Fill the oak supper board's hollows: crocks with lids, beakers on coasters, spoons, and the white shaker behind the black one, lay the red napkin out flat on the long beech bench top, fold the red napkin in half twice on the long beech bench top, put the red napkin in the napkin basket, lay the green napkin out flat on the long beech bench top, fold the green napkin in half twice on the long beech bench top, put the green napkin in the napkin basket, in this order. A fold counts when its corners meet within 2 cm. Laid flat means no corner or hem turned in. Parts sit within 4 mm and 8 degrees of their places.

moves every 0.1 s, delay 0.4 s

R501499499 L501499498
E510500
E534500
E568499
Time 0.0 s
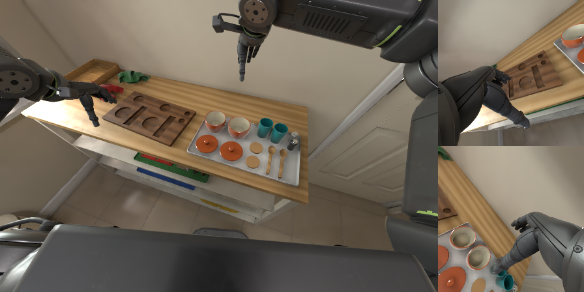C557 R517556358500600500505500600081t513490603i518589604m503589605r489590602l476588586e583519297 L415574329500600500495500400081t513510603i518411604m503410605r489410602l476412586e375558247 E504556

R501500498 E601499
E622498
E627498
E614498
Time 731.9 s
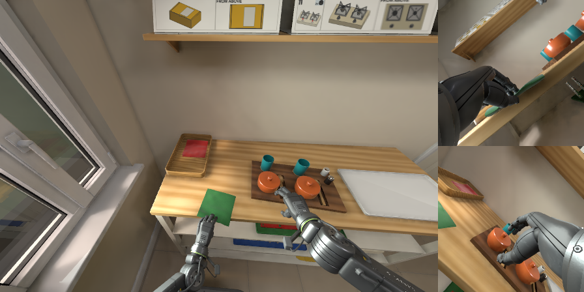C543 R557626313494588547489453588053t512507605i520572605m505572605r491534555l482533550e620595223 L495664312521557580485582445002t512469605i521455606m506454608r492466556l482467550e431627221 E504542

Lr500500498
L499502500r500500498l501500498
L499501500499500500500r500500498l500500498
L499497502498500500500r500500498l500500498
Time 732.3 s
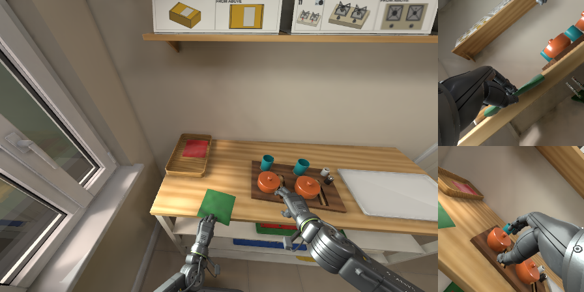C543 R557626313494588547489453588053t512507605i520572605m505572605r491534555l482533550e620595223 L495664312521557580485582445000t512467605i520456606m504454607r492466553l482467548e430627221 E504542

L500491504497500501500r500500498l500500498
L501483508495500501500r500500498
L502476511494500502500r500499498l500499499
L503471515491500503500l500499499e525501478
L503468518489500503500e535501478
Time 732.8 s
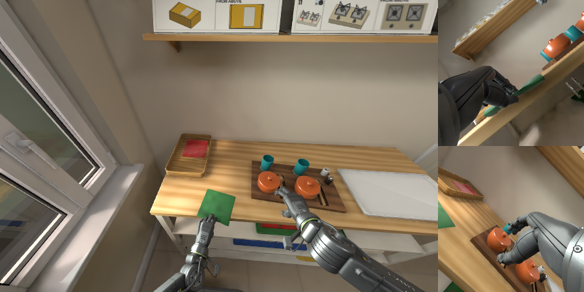C543 R557626313494588547489453588053t512507605i520572605m505572605r491534555l482533550e620595223 L495664312521558579485582444000t512467605i520457606m504454607r492466550l482467545e431626220 E504542

L504465521489500503500r499499499l500499499e530503489
L504464522490500502500e510504512
L505465523490500503500e490506534
L504468522489501503500r500499499e480505546
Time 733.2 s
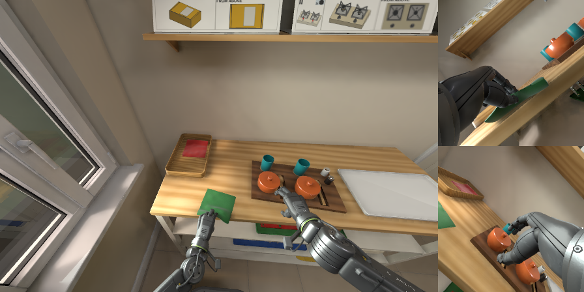C543 R558626313494588546489453588053t512507605i520572605m505572605r491534555l482533550e620595223 L496657316519565574484576438000t512468605i520457606m504455607r492466548l482466544e437627214 E504542

L504471522488501504500
L504471521488501504500
L504471522488501503500
L504471522489500503500
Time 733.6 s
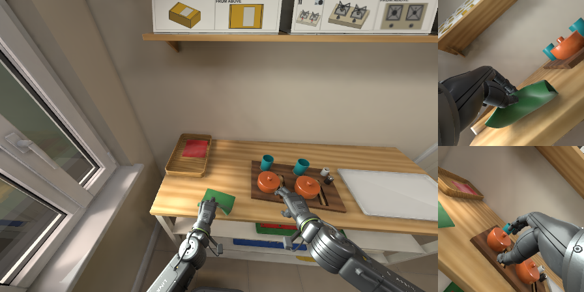C543 R557626313494588547489453588053t512507605i520572605m505572605r491534555l482533550e620595223 L497646323517573566483569429000t512468605i520457606m504455607r491465547l482465543e437628221 E504542

L502471522489500503500
L499470521489499503500
L495468521490499503500
L491468520491499502500
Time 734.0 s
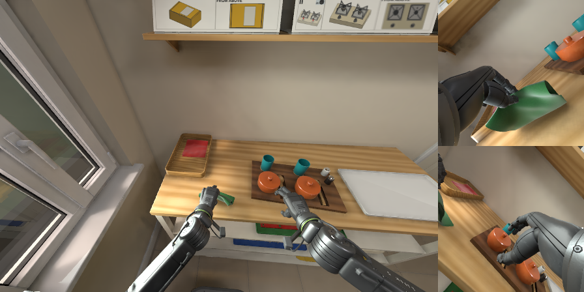C543 R557626313494588547489453588053t512507605i520572605m505572605r491534555l482533550e620595223 L498638330515581557480558421000t512467605i520457606m504455607r491464547l482465543e434629236 E504542

L487469517492498502500
L482470515493498502500
L478472513493497502500e494490528
L475474511494497501500
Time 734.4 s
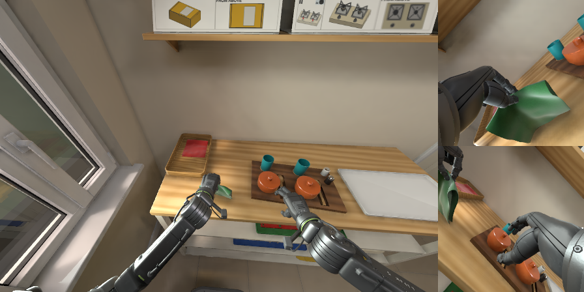C543 R557626313494588546489453588053t512507605i520572605m505572605r491534555l482533550e620595222 L498629337511588547480548415000t512467605i520457606m504455607r491464547l482465543e436627249 E504542

L471477510495497501500
L468481508495497501500
L466485506496496501500
L465488504497496501500e476489508
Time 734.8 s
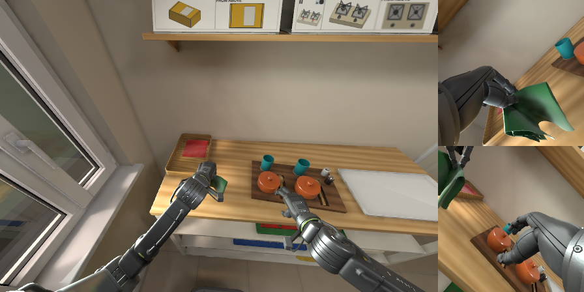C543 R557626313494588546489453588053t512507605i520572605m505572605r491534555l482533550e620595222 L492620341509591540481541411000t512468605i520457606m504455607r491464547l482465543e434624258 E504542

L464491503498496501500e473489505
L463493503498496501500
L463494503498496500500
L462494503498496500500
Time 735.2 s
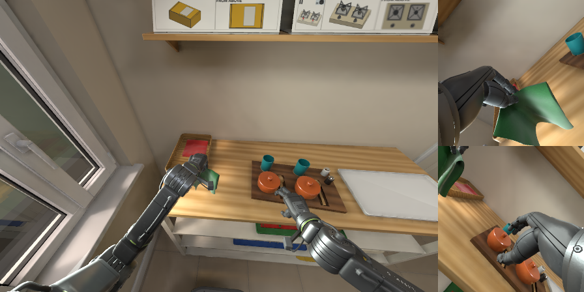C543 R557626313494588546489453588053t512507605i520572605m505572605r491534555l482533550e620595222 L483615344507593535484536408000t512468605i520457606m504455607r491464547l482465543e430622262 E504542

L462495503498496500500
L463495502498496501500
L463495502498497501500
L466495502498497501500e474486498
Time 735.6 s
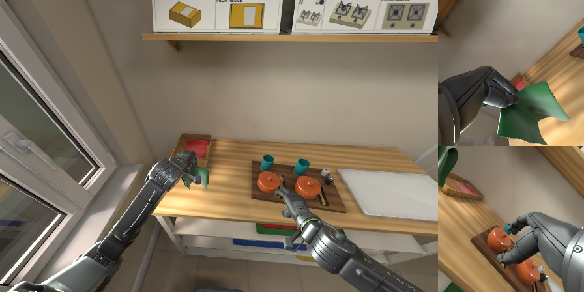C543 R557626313494588546489453588053t512507605i520572605m505572605r491534555l482533550e620595222 L472612345505594534487534407000t512467605i520457606m504455607r491464547l482465543e421619261 E504542

L472496502e474484500
L479496502499498500500e477485501
L487498501499498500500
hold
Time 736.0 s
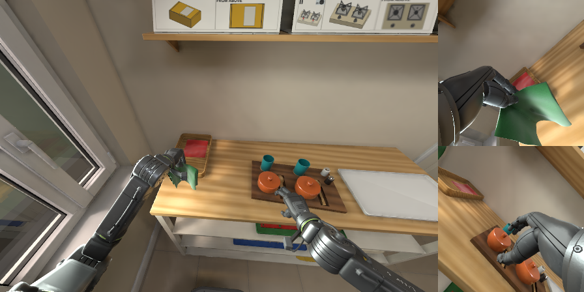C543 R557626313494588546489453588053t512507605i520572605m505572605r491534555l482533550e620595222 L460611345503595532491532406000t512467605i520457606m504455607r491464547l482465543e415616260 E504542

hold
hold
hold
hold
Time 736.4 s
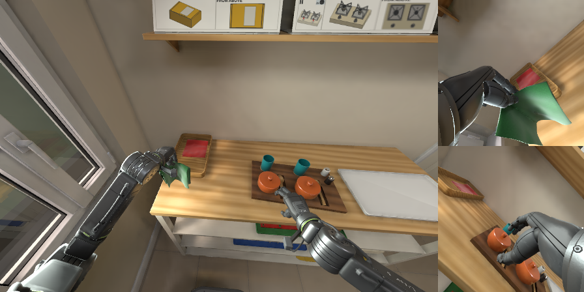C543 R558626313494588546489453588053t512507605i520572605m505572605r491534555l482533550e620595222 L454610346503595530493531405000t512467605i520457606m504455607r491464547l482465543e409612260 E504542

hold
hold
hold
hold
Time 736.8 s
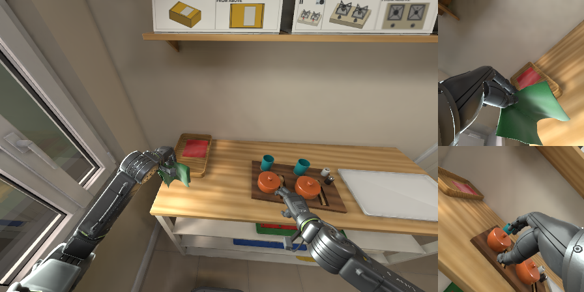C543 R557626313494588546489453588053t512507605i520572605m505572605r491534555l482533550e620595222 L453610346502595530493530405000t512467605i520457606m504455607r491464547l482465543e409612260 E504542

hold
hold
hold
hold
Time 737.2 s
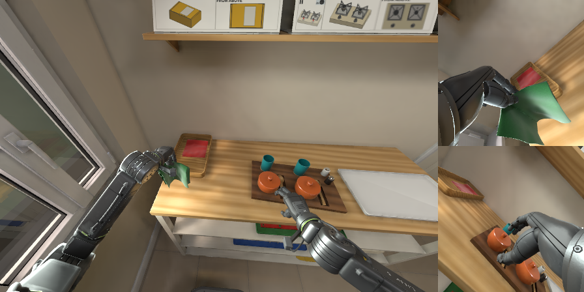C543 R558626313494588546489453588053t512507605i520572605m505572605r491534555l482533550e620595222 L453610346502595530493530405000t512467605i520457606m504455607r491464547l482465543e409612260 E504542

hold
hold
hold
hold
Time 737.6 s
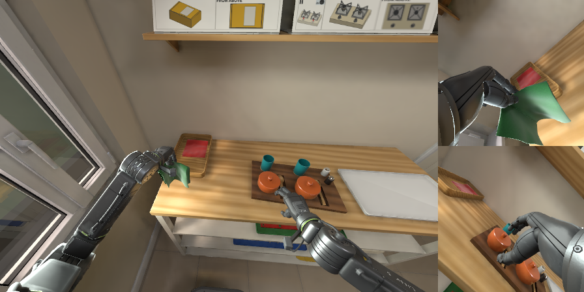C543 R558626313494588546489453588053t512507605i520572605m505572605r491534555l482533550e620595222 L453610346502595530493530405000t512467605i520457606m504455607r491464547l482465543e409612260 E504542

hold
hold
hold
hold
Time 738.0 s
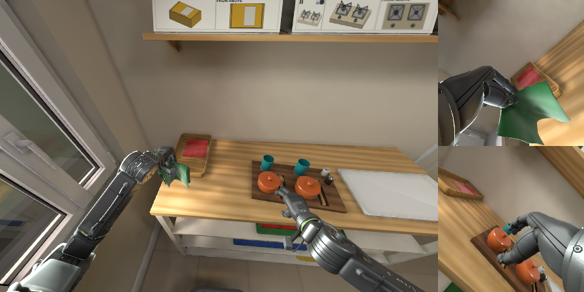C543 R558626313494588546489453588053t512507605i520572605m505572605r491534555l482533550e620595222 L453610346502595530493530405000t512467605i520457606m504455607r491464547l482465543e409612260 E504542

hold
hold
hold
hold
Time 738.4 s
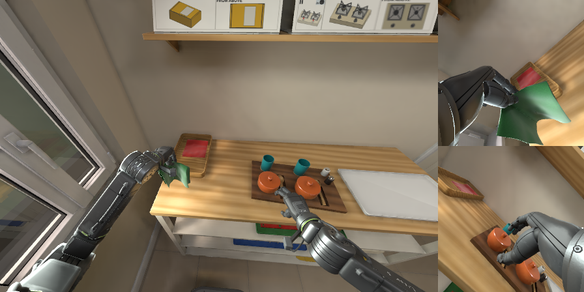C543 R558626313494588546489453588053t512507605i520572605m505572605r491534555l482533550e620595222 L453610346502595530493530405000t512467605i520457606m504455607r491464547l482465543e409612260 E504542

hold
hold
hold
hold
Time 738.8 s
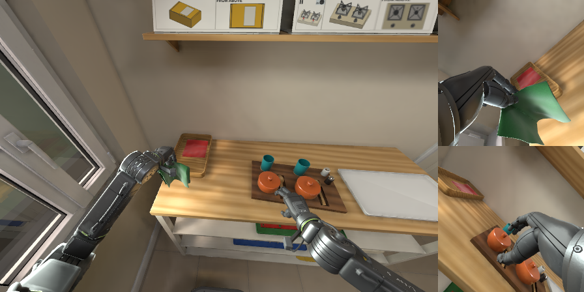C543 R558626313494588546489453588053t512507605i520572605m505572605r491534555l482533550e620595222 L453610346502595530493530405000t512467605i520457606m504455607r491464547l482465543e409612260 E504542

hold
hold
hold
hold
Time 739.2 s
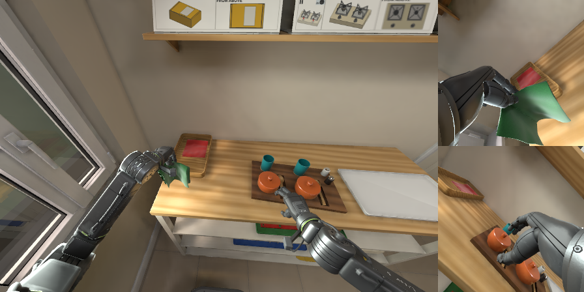C543 R558626313494588546489453588053t512507605i520572605m505572605r491534555l482533550e620595222 L453610346502595530493530405000t512467605i520457606m504455607r491464547l482465543e409612260 E504542

B505500500
B517500500
B530500500
B541500500
B546500500
L500501503 B545500501
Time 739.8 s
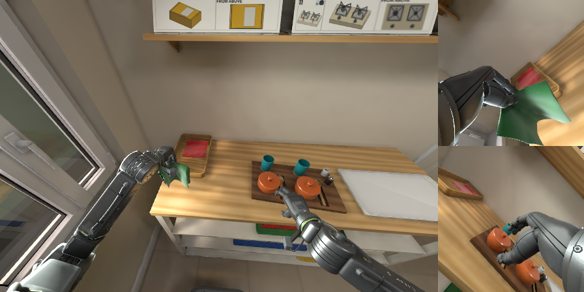C543 R558626313494588547489453587053t512507605i520572605m505572605r491534555l482533550e620595225 L453610347502595531493531405000t512467605i520457606m504455607r491464547l482465543e409613262 E504542

B538500501
B526500500
B511500500
hold
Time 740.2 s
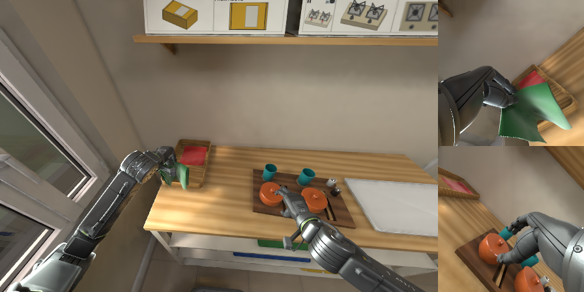C543 R558627312494589546489454588053t512507605i520572605m505572605r491534555l482533550e620595221 L453611346502595530493530405000t512467605i520457606m504455607r491464547l482465543e409612258 E504542

hold
hold
hold
hold
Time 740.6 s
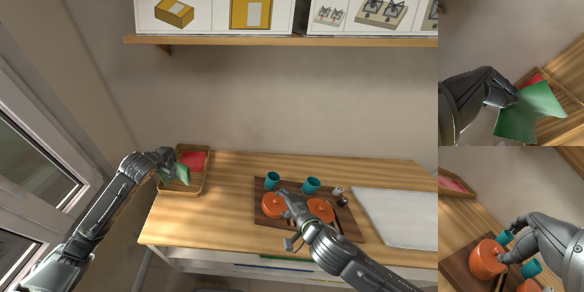C543 R557626311494588546489453588053t512507605i520572605m505572605r491534555l482533550e620594221 L453610345502595530493530405000t512467605i520457606m504455607r491464547l482465543e408612258 E504542

hold
hold
hold
hold
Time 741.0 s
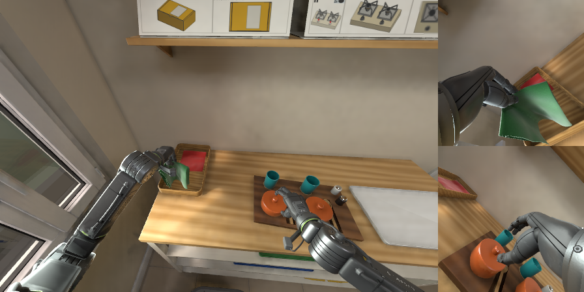C543 R558626313494588546489453588053t512507605i520572605m505572605r491534555l482533550e620595222 L453610346502595530493530405000t512468605i520457606m504455607r491464547l482465543e409612259 E504542

hold
hold
hold
hold
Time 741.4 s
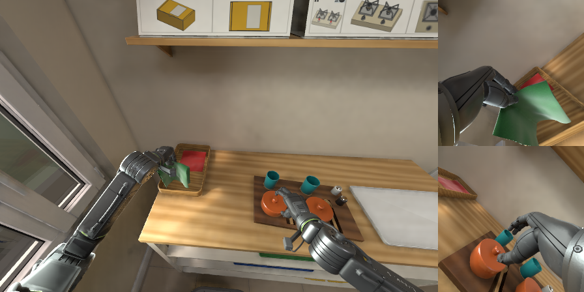C543 R558626313494588547489453588053t512507605i520572605m505572605r491534555l482533550e620595223 L453610346502595530493530405000t512468605i520457606m504455607r491464547l482465543e409612260 E504542

hold
hold
hold
hold
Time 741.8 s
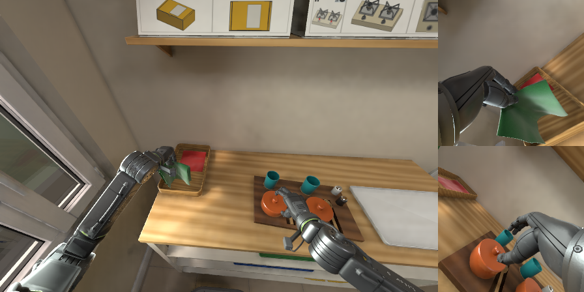C543 R557626312494588546489453588053t512507605i520572605m505572605r491534555l482533550e620595222 L453610346502595530493530405000t512467605i520457606m504455607r491464547l482465543e409612259 E504542

hold
hold
hold
hold
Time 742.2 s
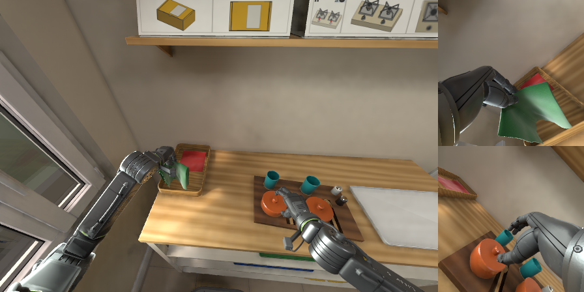C543 R558626313494588546489453588053t512507605i520572605m505572605r491534555l482533550e620595222 L453610346502595530493530405000t512468605i520457606m504455607r491464547l482465543e409612260 E504542

hold
hold
hold
hold
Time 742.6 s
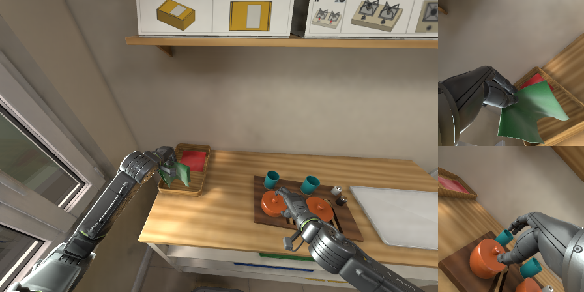C543 R558626313494588546489453588053t512507605i520572605m505572605r491534555l482533550e620595222 L453610346502595530493530405000t512468605i520457606m504455607r491464547l482465543e409612260 E504542

hold
hold
hold
hold
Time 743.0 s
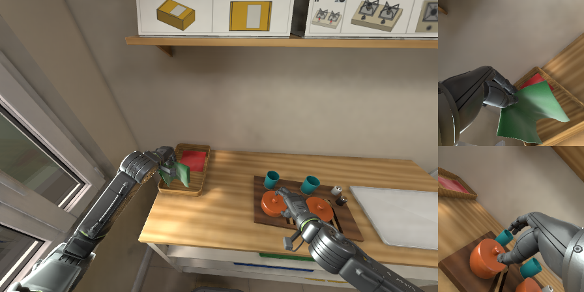C543 R558626313494588546489453588053t512507605i520572605m505572605r491534555l482533550e620595222 L453610346502595530493530405000t512468605i520457606m504455607r491464547l482465543e409612260 E504542

hold
hold
hold
hold
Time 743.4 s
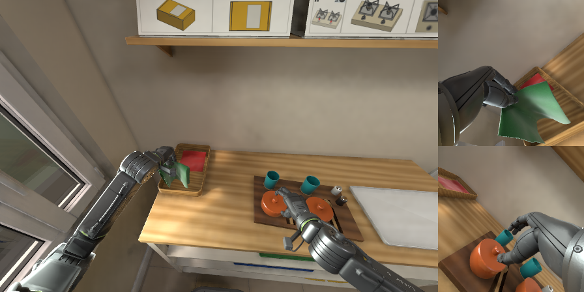C543 R558626313494588546489453588053t512507605i520572605m505572605r491534555l482533550e620595222 L453610346502595530493530405000t512468605i520457606m504455607r491464547l482465543e409612260 E504542

hold
hold
hold
hold
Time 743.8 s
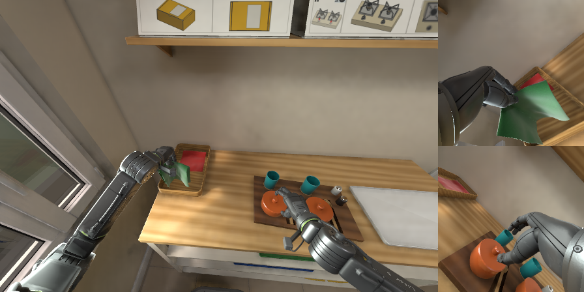C543 R558626313494588546489453588053t512507605i520572605m505572605r491534555l482533550e620595222 L453610346502595530493530405000t512468605i520457606m504455607r491464547l482465543e409612260 E504542

hold
hold
hold
hold
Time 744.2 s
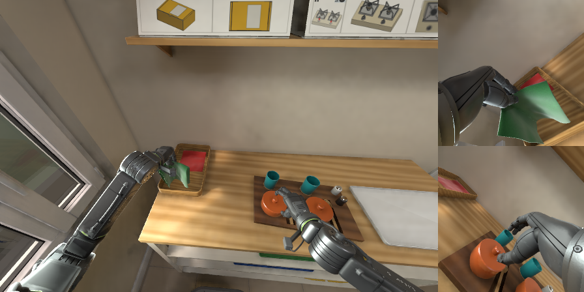C543 R558626313494588546489453588053t512507605i520572605m505572605r491534555l482533550e620595222 L453610346502595530493530405000t512468605i520457606m504455607r491464547l482465543e409612260 E504542

hold
hold
hold
L500503500
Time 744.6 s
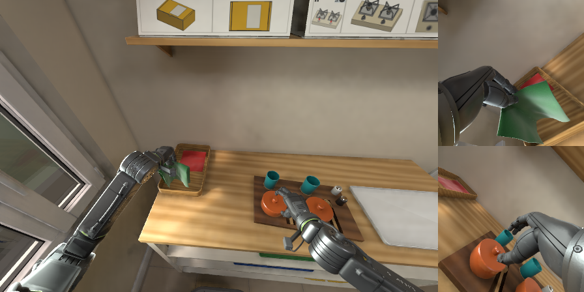C543 R558626313494588546489453588053t512507605i520572605m505572605r491534555l482533550e620595222 L453610346502595530493530405000t512468605i520457606m504455607r491464547l482465543e409612260 E504542

L500506502
L500511505499501500500
L501515507498501500500
L501517507497500501500
L500519507496500501500
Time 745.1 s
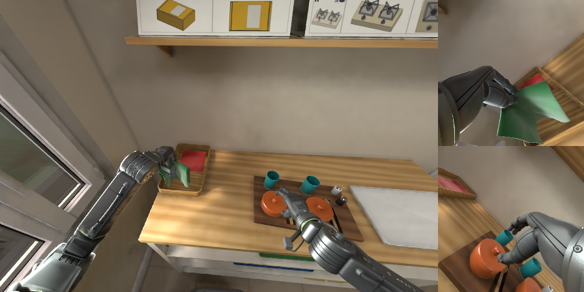C543 R558626313494588546489453588053t512507605i520572605m505572605r491534555l482533550e620595222 L453611346502595530493530405000t512468605i520457606m504455607r491464547l482465543e409613259 E504542

L500520506496500501500
L500521505496500500500
L500521504495500500500
L500520505495500500500
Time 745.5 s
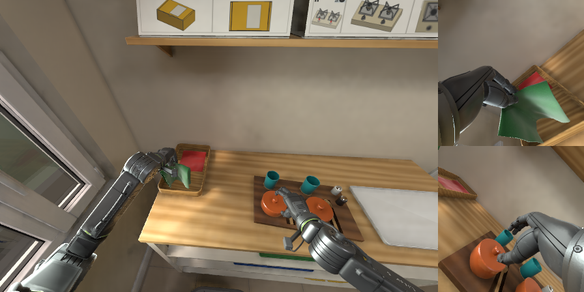C543 R558626313494588546489453588053t512507605i520572605m505572605r491534555l482533550e620595222 L454615348502596528493528404000t512468605i520457606m504455607r491464547l482465543e410613260 E504542

L501518507495500500500
L501517509495500501500
L501517512495500501500
L501517515496500501500
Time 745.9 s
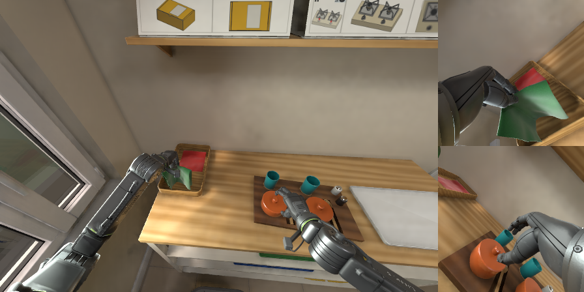C543 R558626313494588546489453588053t512507605i520572605m505572605r491534555l482533550e620595222 L454622350502597523492523403000t512468605i520457606m504455607r491464547l482465543e412614260 E504542

L502517517496500500500
L502518518497500500500
L502518519497500500500
L502519519497500500500
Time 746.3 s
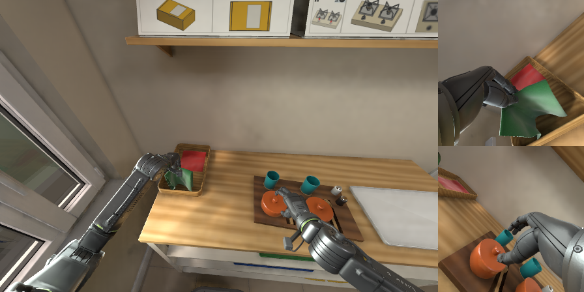C543 R558626313494588546489453588053t512507605i520572605m505572605r491534555l482533550e620595222 L454628353501598518492518402000t512468605i520457606m504455607r491464547l482465543e414614263 E504542

L502518518497500500500
L502516516
L501511510498500501500
L500506505
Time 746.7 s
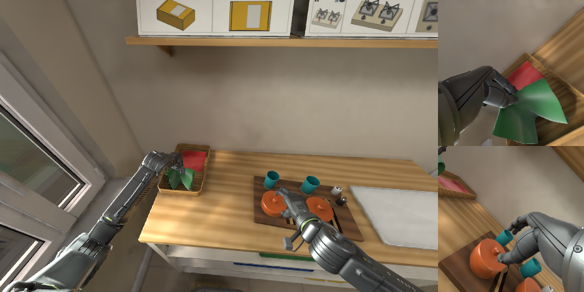C543 R557626312494588546489453588053t512507605i520572605m505572605r491534555l482533550e620595222 L455634359501599513492513401000t512468605i520457606m504455607r491464547l482465543e417614267 E504542

hold
hold
hold
hold
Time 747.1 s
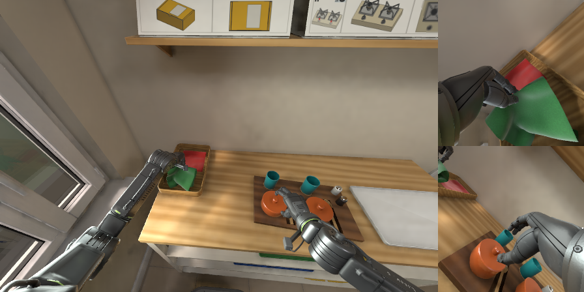C543 R557626312494588546489453588053t512507605i520572605m505572605r491534555l482533550e620595222 L455639364501599510492510401000t512468605i520457606m504455607r491464547l482465543e420613270 E504542

hold
hold
hold
L499502502501499499500
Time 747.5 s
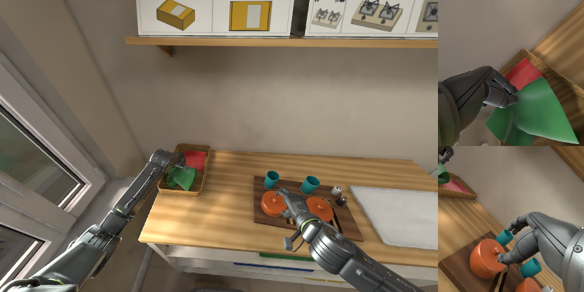C543 R557626312494588546489453588053t512507605i520572605m505572605r491534555l482533550e620595222 L455639364500599510492510401000t512468605i520457606m504455607r491464547l482465543e420613271 E504542

L499504506
L499507511
L500509515499500500500
L500511517
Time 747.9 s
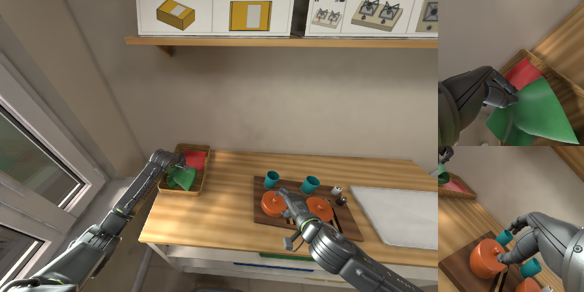C543 R557626312494588546489453588053t512507605i520572605m505572605r491534555l482533550e620595222 L455639365501599510492510401000t512468605i520457606m504455607r491464547l482465543e420613271 E504542

L500511518
L501511518499500500500
L501510518499500500500
L502510516
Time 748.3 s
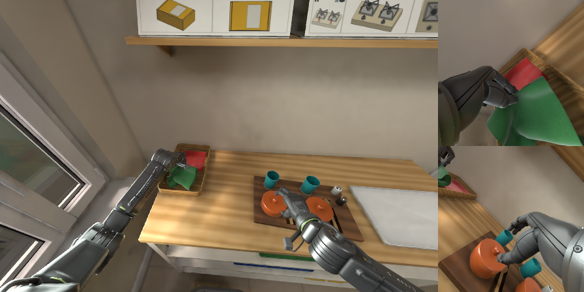C543 R557626312494588546489453588053t512507605i520572605m505572605r491534555l482533550e620595222 L455642369501600510493510401000t512468605i520457606m504455607r491464547l482465543e422613273 E504542

L502510514499500500500
L501507510
hold
hold
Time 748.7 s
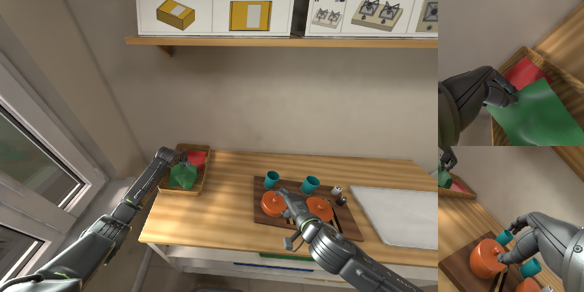C543 R557626312494588546489453588053t512507605i520572605m505572605r491534555l482533550e620595222 L455646375501600508493508401000t512468605i520457606m504455607r491464547l482465543e426611278 E504542

hold
hold
hold
hold
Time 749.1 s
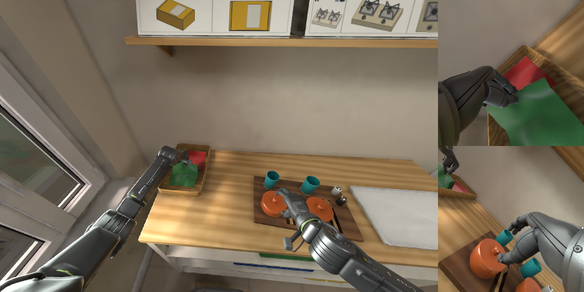C543 R557626312494588546489453588053t512507605i520572605m505572605r491534555l482533550e620595222 L455648377501600508493508401000t512468605i520457606m504455607r491464547l482465543e428610280 E504542

L500502502499500501500
L500506505
L500509508498500501500
L500512510
L500513511497500500500
L501513511497500500500
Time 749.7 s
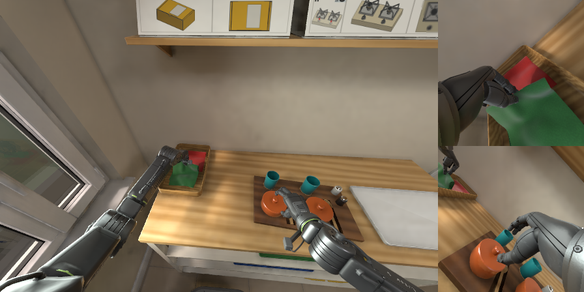C543 R557626312494588546489453588053t512507605i520572605m505572605r491534555l482533550e620595222 L455648378501600507493507401000t512468605i520457606m504455607r491464547l482465543e429610281 E504542

L500513509497500500500
L501512508497500501500
L500510506497500501500
L500508505
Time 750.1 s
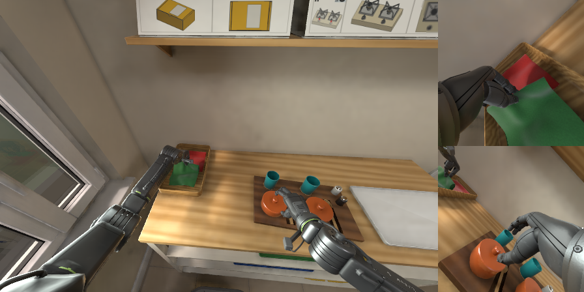C543 R557626312494588546489453588053t512507605i520572605m505572605r491534555l482533550e620595222 L455652381500600505493505400000t512468605i520457606m504455607r491464547l482465543e432607284 E504542

L499505502498500500500
hold
hold
L499500499
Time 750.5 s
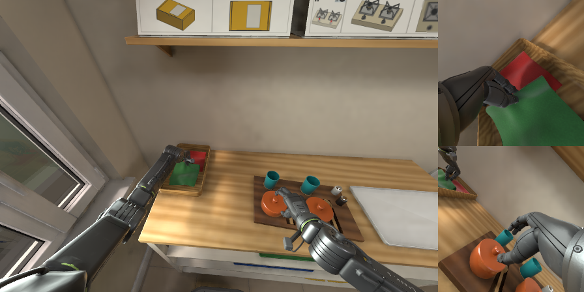C543 R557626312494588546489453588053t512507605i520572605m505572605r491534555l482533550e620595222 L456656384500600501492501400000t512468605i520457606m504455607r491464547l482465543e435605288 E504542

hold
hold
L501500501
L501500503
